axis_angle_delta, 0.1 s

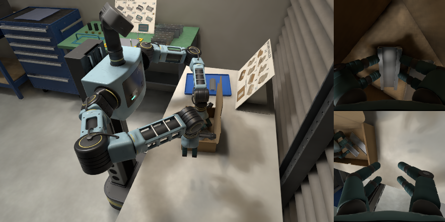R 434 -191 978, -5 26 -97, 18 -95 -26, 36, tips 18 -26 131, 19 26 131, -19 26 131, -19 -26 131. L 415 99 800, 0 0 -100, 83 -55 0, 33, tips 19 25 111, 19 -25 111, -19 -25 111, -19 25 111. Base. Camera 559 -737 1687, -27 69 -67, 95 32 -6

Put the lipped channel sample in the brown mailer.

right position: 0.0 0.0 0.0; gripper: 3.5; thumb: 0.0 0.0 0.0; index: 0.0 0.0 0.0; middle: 0.0 0.0 0.0; ring: 0.0 0.0 0.0
left position: 0.0 0.1 -0.2; rotation: -0.57 -0.73 0.38 0.2; gripper: 1.9; thumb: 0.0 -1.3 -0.7; index: 0.0 2.0 -1.3; middle: 0.0 2.1 -1.3; ring: 0.0 -2.1 -1.3
base: 0.0 0.0 0.0
